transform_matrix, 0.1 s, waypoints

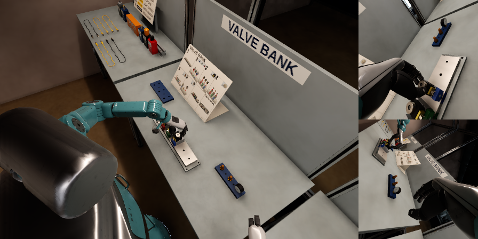R 481 -260 173, 50 18 -85, 45 78 44, 30, tips 15 24 125, 24 69 125, 6 69 125. L 458 271 107, 0 1 -100, -91 42 1, 17, tips 17 -31 124, 24 -63 125, 6 -63 125. Base. Camera 182 -229 977, 30 53 -79, 87 -49 0
right matrix: -0.740 0.448 0.502 0.481 0.598 0.780 0.185 -0.260 -0.309 0.436 -0.845 0.173; gripper: 0.030; thumb: 0.015 0.024 0.125; index: 0.024 0.069 0.125; middle: 0.006 0.069 0.125
left matrix: -0.415 -0.910 -0.002 0.458 -0.910 0.415 0.009 0.271 -0.007 0.005 -1.000 0.107; gripper: 0.017; thumb: 0.017 -0.031 0.124; index: 0.024 -0.063 0.125; middle: 0.006 -0.063 0.125
base: 0.000 0.000 0.000

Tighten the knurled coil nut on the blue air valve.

right matrix: -0.740 0.457 0.493 0.481 0.601 0.778 0.181 -0.260 -0.301 0.431 -0.851 0.172; gripper: 0.031; thumb: 0.015 0.024 0.124; index: 0.024 0.069 0.126
left matrix: -0.954 -0.300 -0.003 0.459 -0.300 0.954 0.004 0.271 0.002 0.005 -1.000 0.107; gripper: 0.003; thumb: 0.016 -0.039 0.121; index: 0.023 -0.060 0.124; middle: 0.006 -0.059 0.123
